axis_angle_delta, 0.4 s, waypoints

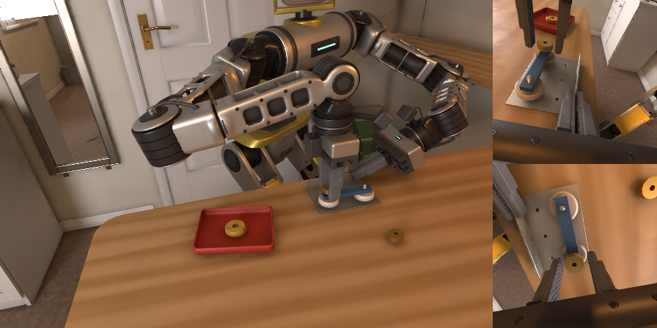R 322 -272 826, 0 0 -100, 85 -53 0, 36. L 316 -165 802, -50 -74 -45, -83 56 0, 3. Base. Camera 612 -709 1189, -67 55 -51, 67 73 -9

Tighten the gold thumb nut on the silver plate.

right position: 0.0 0.0 0.0; rotation: 0.00 0.00 1.00 27.7
left position: 0.0 0.0 0.0; rotation: -0.27 -0.94 -0.19 0.1; gripper: 0.0
base: 0.0 0.0 0.0
